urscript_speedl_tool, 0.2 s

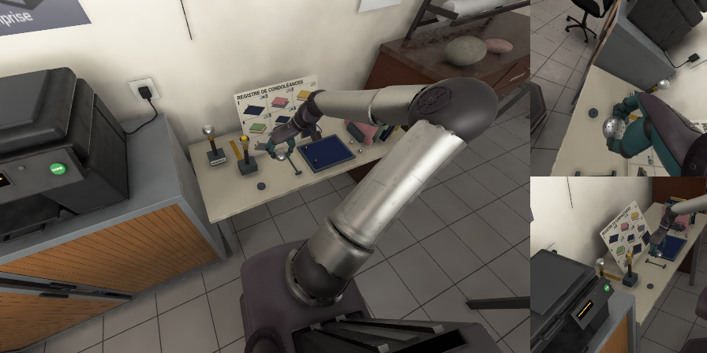R 60 584 507, 3 100 2, -100 3 -9, 40, tips 15 19 124, 24 73 125, 6 74 125, -10 43 56, -22 42 51. Camera 777, 0 82 57, 100 0 0

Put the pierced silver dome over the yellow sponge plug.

speedl(in_tool([-0.040, 0.066, -0.078, 0.03, -0.01, -0.24]), a=5)
rq_move(189)
set_thumb([0.000, 0.000, 0.000])
set_index([0.000, 0.000, 0.000])
set_middle([0.000, 0.000, 0.000])
set_ring([0.000, 0.000, 0.000])
set_little([0.000, 0.000, 0.000])
